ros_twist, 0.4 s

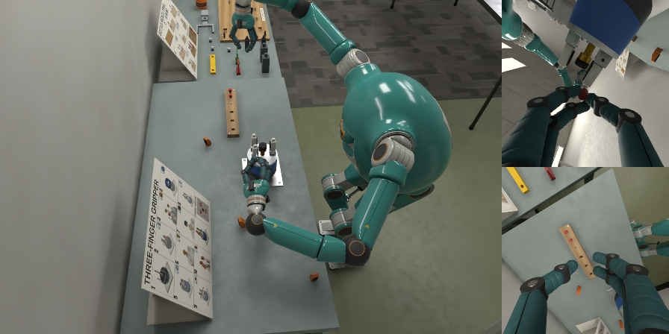R 520 -355 293, -1 0 -100, -91 41 1, 22, tips 0 -20 146, 12 19 147, -12 19 147. L 520 154 174, -8 -99 12, 88 -13 -46, 0, tips 0 9 145, 12 -14 147, -12 0 143. Base. Camera 613 998 1153, -6 -64 -77, -100 9 0

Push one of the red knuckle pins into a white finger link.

right_twist: {linear: {x: 0.000, y: 0.000, z: 0.000}, angular: {x: 0.00, y: 0.00, z: 0.00}}
right_gripper: {position: 0.022}
right_thumb: {thumb_x: 0.000, thumb_y: 0.000, thumb_z: 0.000}
right_index: {index_x: 0.000, index_y: 0.000, index_z: 0.000}
right_middle: {middle_x: 0.000, middle_y: 0.000, middle_z: 0.000}
left_twist: {linear: {x: 0.001, y: 0.000, z: -0.064}, angular: {x: 0.00, y: 0.00, z: 0.00}}
left_gripper: {position: 0.000}
left_thumb: {thumb_x: 0.000, thumb_y: 0.000, thumb_z: 0.000}
left_index: {index_x: 0.000, index_y: 0.000, index_z: 0.000}
left_middle: {middle_x: 0.000, middle_y: 0.000, middle_z: 0.000}
cmd_vel: {linear: {x: 0.000, y: 0.000}, angular: {z: 0.000}}
